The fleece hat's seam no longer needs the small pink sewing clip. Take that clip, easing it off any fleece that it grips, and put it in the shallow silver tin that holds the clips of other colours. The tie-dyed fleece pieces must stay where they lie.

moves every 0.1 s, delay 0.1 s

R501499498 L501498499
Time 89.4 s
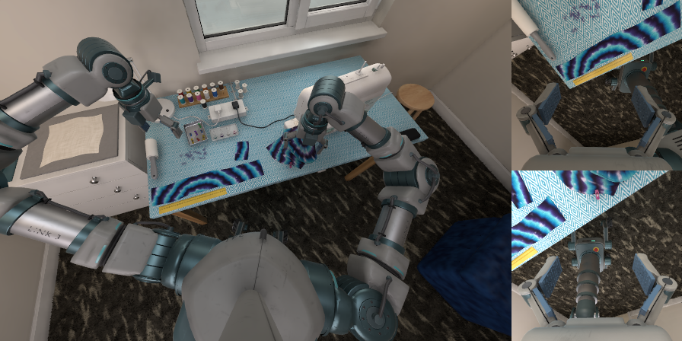C567 R540626320500600500598500478096e604606286 L430610324500600500598500479096e377565264

R505497492e505494496 L498505497
R510494482e516485487 L493516495
R516491469e527476476 L486529494500499500500
R522488459e532469466 L479539493
R523488457e532470462 L477546492500499500500
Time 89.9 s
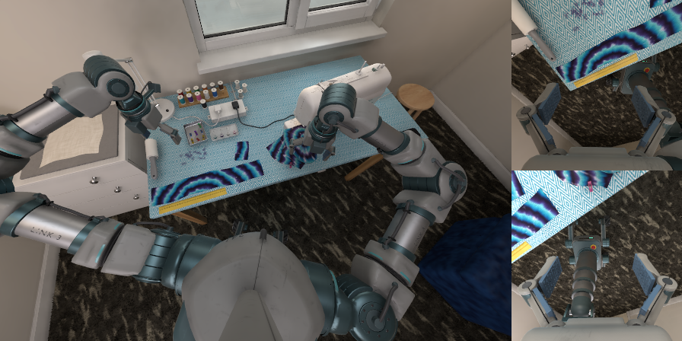C567 R546623308500600501598500478096e614596276 L424622323500600500598500479096e370575263

R520488461e525473464 L479548491501498501497
R516490469e518479470 L483546492
R511492478e511485478 L487543495500499501500e487546499
R508494485e506489485 L492543496500499500493e494528497
R504496492 L501545495500499501500e497516499
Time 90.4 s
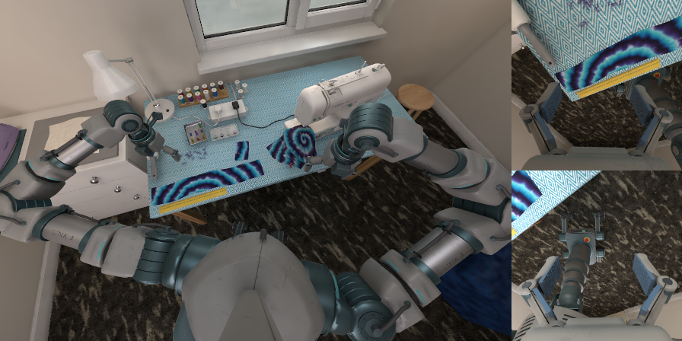C567 R554619293500600500598500478096e624585261 L416650320501600500598499482086e362600261

L510543494500499501492e499528508
L518534496e503564519
L523524499500499500500e510582525
L527520500500498500494e518572527
L538516501e525553534
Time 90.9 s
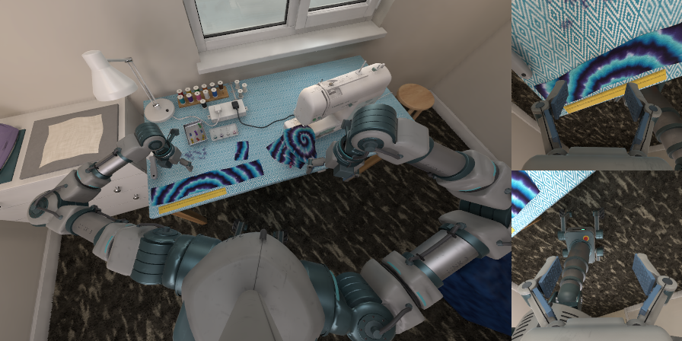C567 R554619293500600500598500478096e624585260 L425666320501600500599499484073e365628270

L548514501501499501492e529539540
L553511502e533528543
L555509502500499500493e535518543
L555506503e537508543
L555504504500499499493e537501541
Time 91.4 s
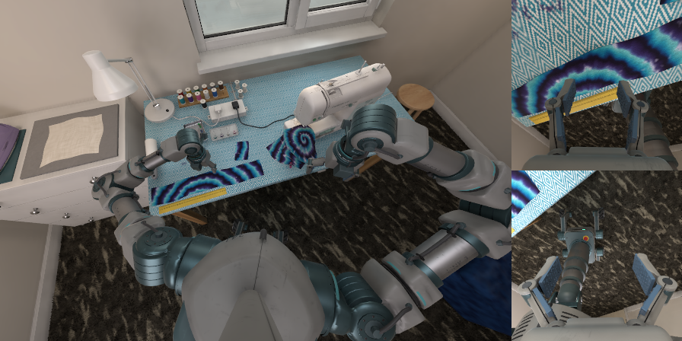C567 R554619293500600500598500478096e624585260 L453673321499600500599501486059e383642293

L554502504500498499500e539495539
L554501504500498499492e540489537
L554501504e541484534
L553501504500499499493e542483531
L554501504e545484528
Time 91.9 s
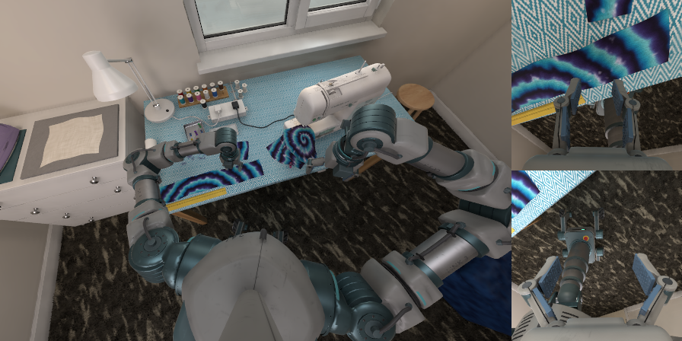C567 R554619293500600500598500478096e623584260 L485675325499600500599501488038e405636313

L555501504500498499493e548487524
L556501504e551495518
L556502503500499498495e552502513
L555502503500499498500e551504509
L553503504500498498500e550503505
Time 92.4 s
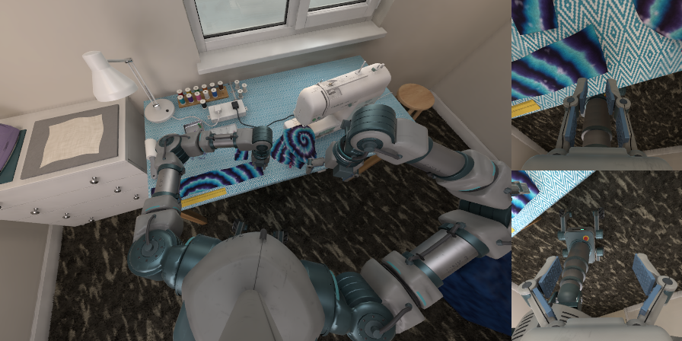C567 R553619293500600500598500478096e623584260 L511676327498600500599502490026e433633322

L552504505
L551506504500499498500
L546508504500499498500
L538510504
L528509502
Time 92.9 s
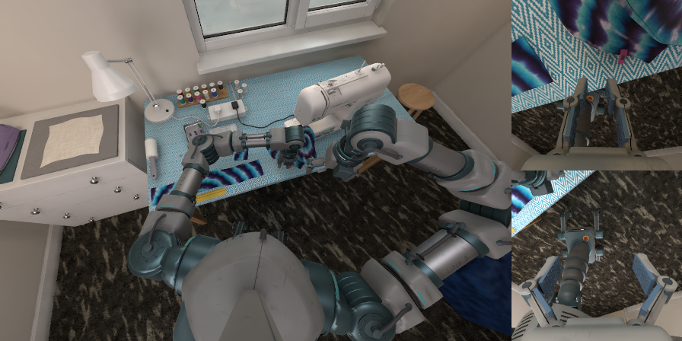C567 R553619293500600500598500478096e622584260 L537680329499600500600501492026e458633321

L519506500
L509502500
hold
hold
hold
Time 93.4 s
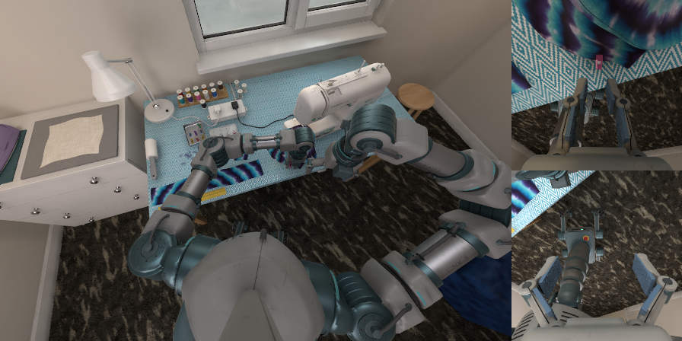C567 R553619293500600500598500478096e622584260 L542682330500600500600500492026e463634320

L499499499
hold
R499498499 L499498499
R498497498 L498497498
hold
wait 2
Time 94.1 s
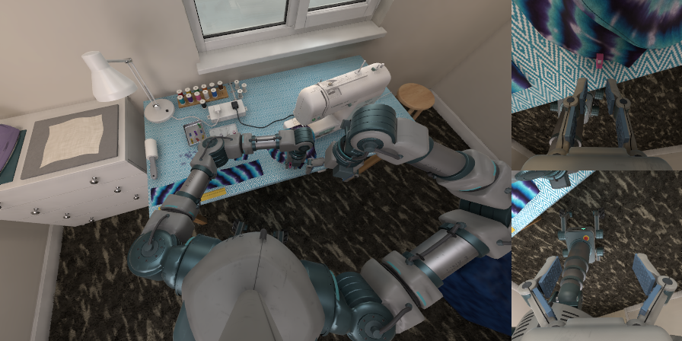C567 R553618293500600500598500478096e622584260 L542682329500600500600500492026e462634320

L502504502500499500500
L504509504500499501496
L502513504
L500514502500500500494
L500513500
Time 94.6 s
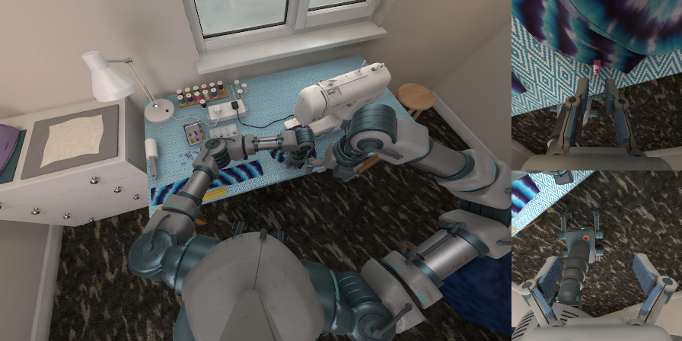C567 R553618293500600500598500478096e622584260 L543686331499600500600501493020e464636319

L499510500
L499506500
L499503500
hold
hold
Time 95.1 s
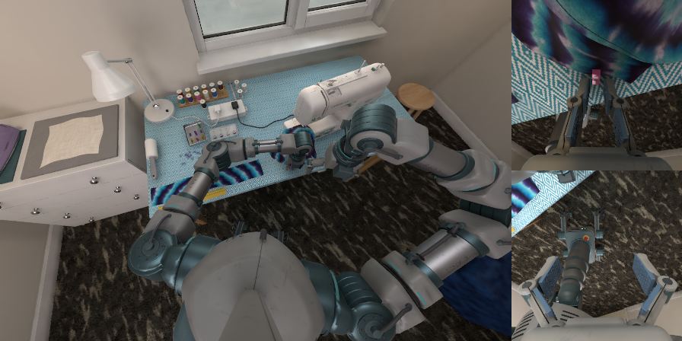C567 R553618293500600500598500478096e622584260 L544691331499600500600501493019e465638318

L499498499500499499480
hold
L499499499501500500500
Le502496501
hold
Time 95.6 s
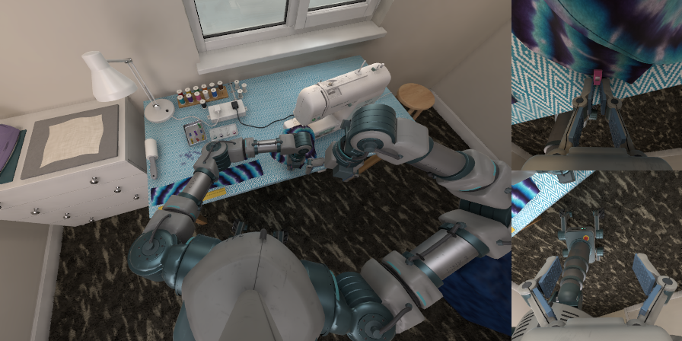C567 R553618293500600500598500478096e622584260 L544691331500600500600500493009e465638318

hold
hold
L498502500
L498505500
L498507500
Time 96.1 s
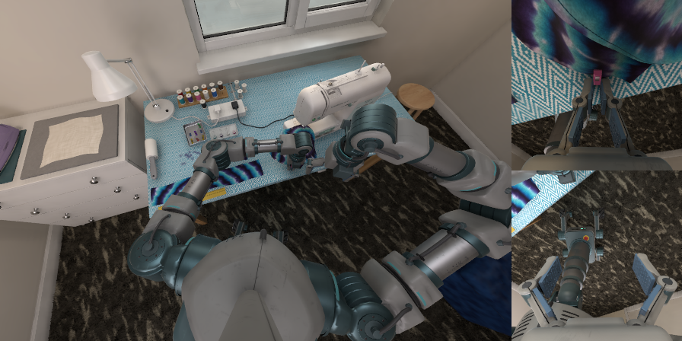C567 R553618293500600500598500478096e622584261 L544691332500600501600500493009e464637319

L498509499
hold
L498506495
L498506493
L498505491
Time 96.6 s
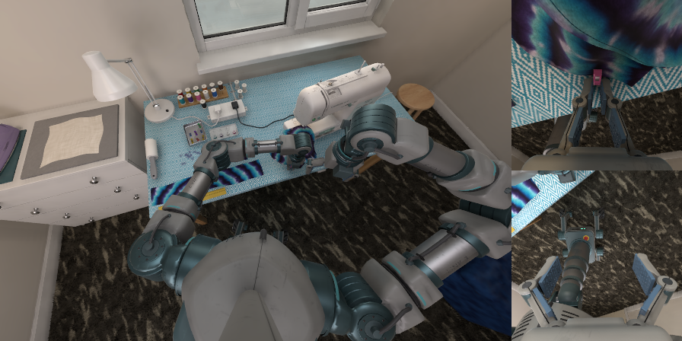C567 R553618293500600500598500478096e622584261 L544692332500600502600500494009e464638319

L498506488
L498506487
L498506488
L497505490
L497501492
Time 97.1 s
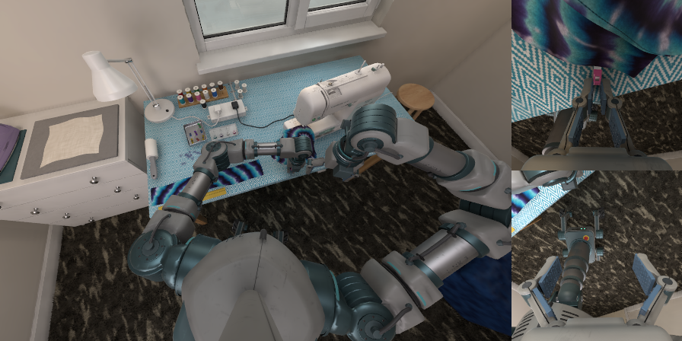C567 R553618293500600500598500478096e622584261 L544692328500600502600500493009e464639319

L498494494
L498481496
L498472498
L498478499
L499491499
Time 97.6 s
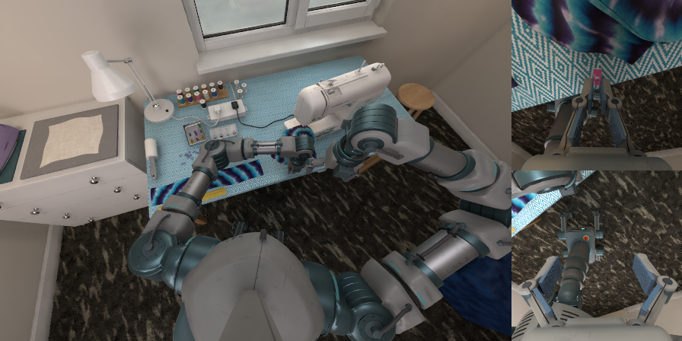C567 R553618293500600500598500478096e622584260 L543684325500600500600500493009e463635319

L499498499
hold
hold
hold
L489492504499501500500
L478485509499503500500
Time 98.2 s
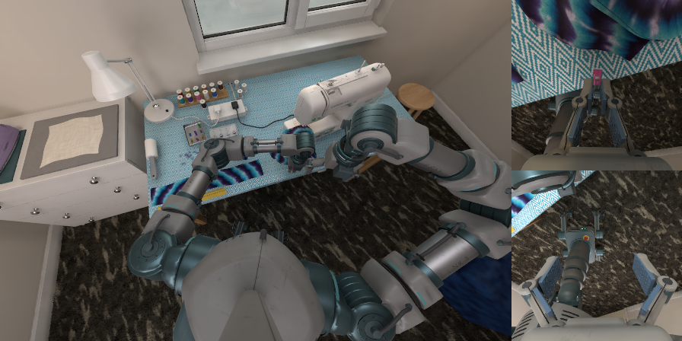C567 R553618293500600500598500478096e622584260 L543683325499600500600501493009e462635320

L466481515499504500500e471489508
L456481520499504501500
L451482523498505501500
L449485523498505501500
L449487523498505501500
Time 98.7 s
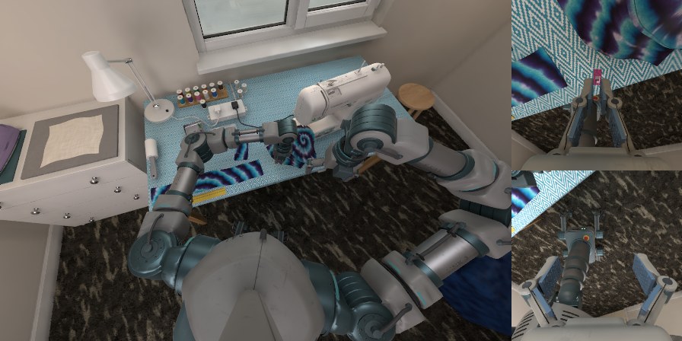C567 R553618293500600500598500478096e622584260 L519674337499600498599500484009e442630323

L449489523498505501500
L449491523498505501500
L449493523499505501500e464492495
L450495523499505501500e466492494
L451495523499505501500e470494493
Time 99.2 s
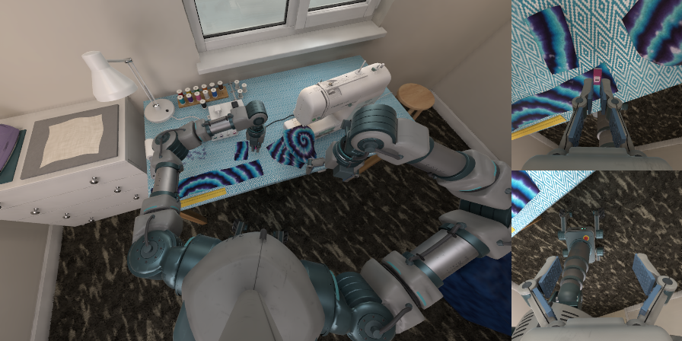C567 R553618293500600500598500478096e623584260 L495670349498600496597501476009e421627321

L450497522498505501500e471497491
L449498521499505501500e472496490
L449499522499505501500e476496491
L451498523499505501500e481495492
L451499523499505501500
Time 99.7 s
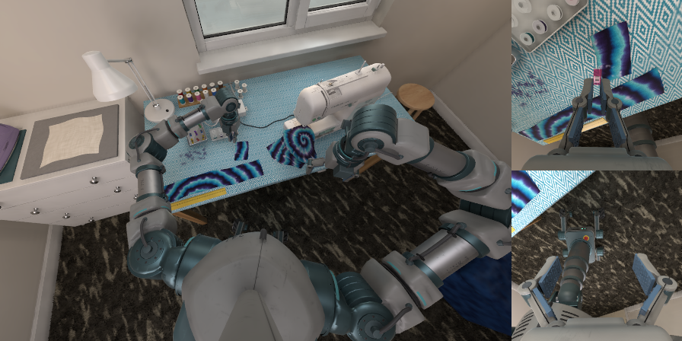C567 R553618293500600500598500478096e623584260 L468669361497600493594500467009e406624316

L450500523499505501500
L449502523499505501500
L450502523500505501500
L451503523500505501500
L452504523499505501500
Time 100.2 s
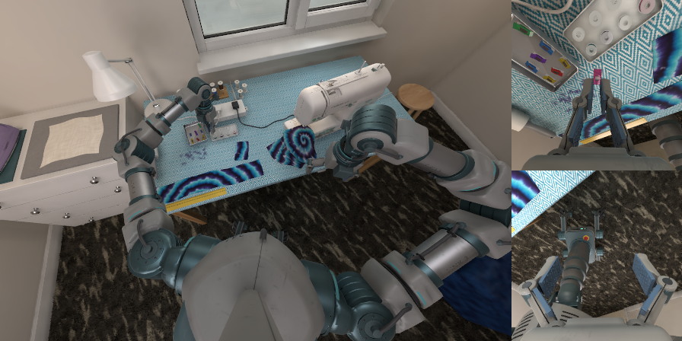C567 R553619293500600500598500478096e623584260 L441671374496599490591500458009e400623312

L451506523499505501500
L452507522500505501500
L457508519501504501500e509496507
L465509515501503501500
L475508511
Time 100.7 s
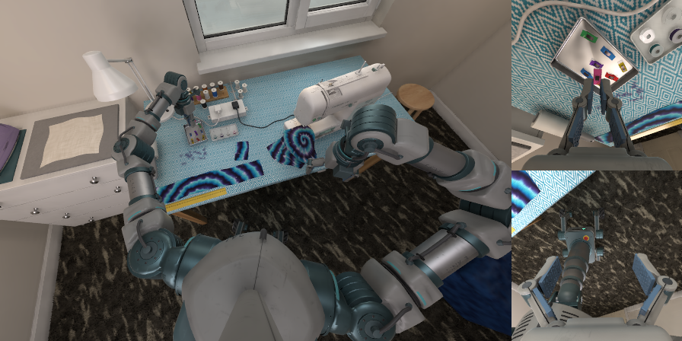C567 R553618293500600500598500478096e623584260 L416675386495599488587499450009e402622313

L485507508
L493503503
L499500500
hold
hold
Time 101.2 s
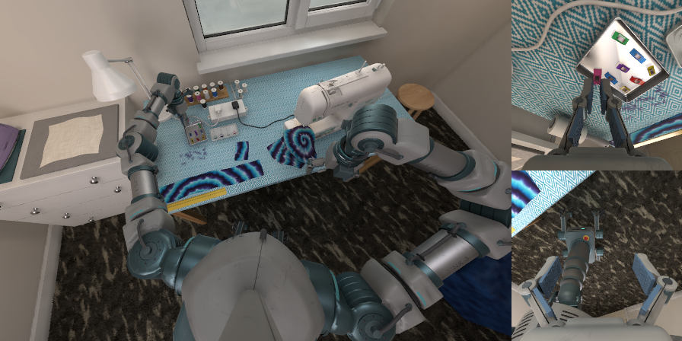C567 R553618293500600500598500478096e623584260 L410678389494599489586500450009e404622315

hold
hold
L502497498
L503496498
hold
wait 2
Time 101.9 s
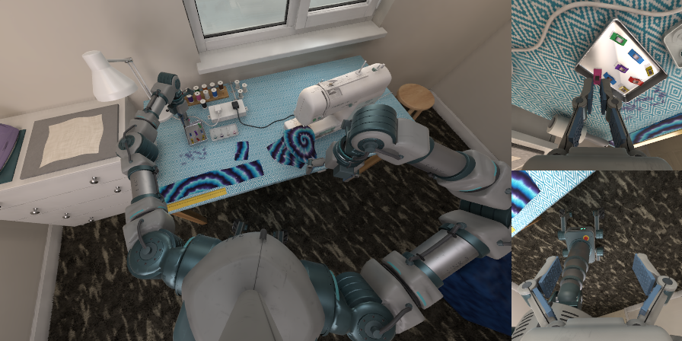C567 R553618293500600500598500478096e623584260 L410678389494599489586500450009e404622315

L504505500500503500500
L506512502501505500500
L505516502501505500500
L504517501501504500500
L503515499
